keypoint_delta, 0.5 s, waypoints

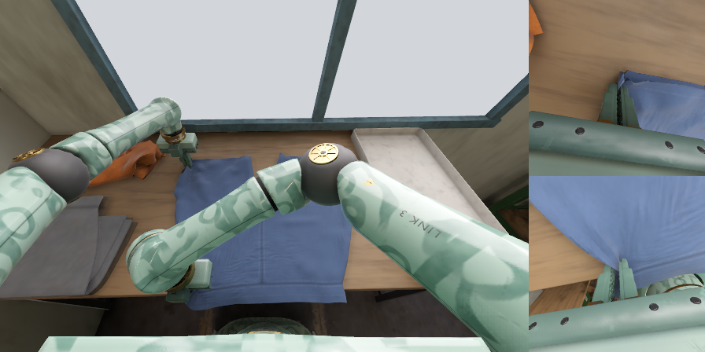R -163 526 85, 0 100 -1, 100 0 3, 9. L -275 524 468, 0 100 0, 100 0 3, 3. Base. Head 0 52. Camera 1321, 0 79 62, 100 0 0

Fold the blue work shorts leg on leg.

R500499501495500499504501499 L499503501495499499504499499 B500500500
